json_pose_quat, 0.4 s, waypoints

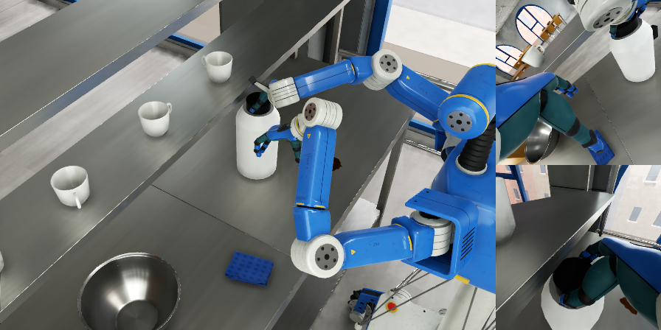R 702 -19 286, 60 0 -80, 0 -100 0, 72, tips 14 4 124, 20 91 126, 3 92 125. L 510 229 336, 0 0 -100, -100 0 0, 96, tips 15 12 123, 21 -106 124, 4 -106 125. Camera 116 1158 1286, 34 -63 -70, -88 -47 0
{"right": {"position": [0.702, -0.019, 0.286], "rotation": [0.001, -0.949, -0.001, -0.315], "gripper": 0.072, "thumb": [0.014, 0.004, 0.124], "index": [0.020, 0.091, 0.126], "middle": [0.003, 0.092, 0.125]}, "left": {"position": [0.510, 0.229, 0.336], "rotation": [0.002, 0.707, -0.707, -0.001], "gripper": 0.096, "thumb": [0.015, 0.012, 0.123], "index": [0.021, -0.106, 0.124], "middle": [0.004, -0.106, 0.125]}}

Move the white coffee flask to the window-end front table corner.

{"right": {"position": [0.644, -0.152, 0.302], "rotation": [-0.017, -0.948, 0.054, -0.315], "gripper": 0.058, "thumb": [0.020, 0.038, 0.119], "index": [0.020, 0.068, 0.124], "middle": [0.004, 0.082, 0.124]}, "left": {"position": [0.508, 0.228, 0.337], "rotation": [0.000, 0.707, -0.707, 0.000]}}
